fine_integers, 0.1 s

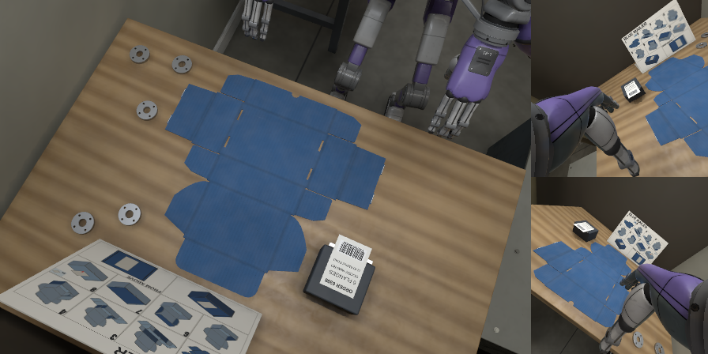R 419 -335 1035, 0 0 -100, 100 0 0, 96, tips 15 -12 123, 21 106 124, 4 106 125, -13 107 122. L 542 46 1091, 0 0 -100, -100 0 0, 96, tips 15 12 123, 21 -106 124, 4 -106 125, -13 -107 122. Base. Camera 986 -142 1792, -27 -10 -96, -32 95 -1
41858,-33456,103532,22212,22204,-14,9600,1495,-1193,12310,2113,10562,12425,394,10619,12531,-1255,10666,12164,54205,4592,109071,22205,-22204,13,9600,1504,1198,12309,2109,-10567,12423,397,-10621,12530,-1255,-10689,12155,0,0,0

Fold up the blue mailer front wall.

41864,-33536,103504,22218,22213,0,9600,1493,-1193,12310,2112,10562,12425,393,10619,12531,-1256,10666,12164,54208,4506,109080,22213,-22210,-4,9600,1504,1198,12309,2110,-10567,12423,397,-10621,12529,-1255,-10690,12155,622,-3052,-169
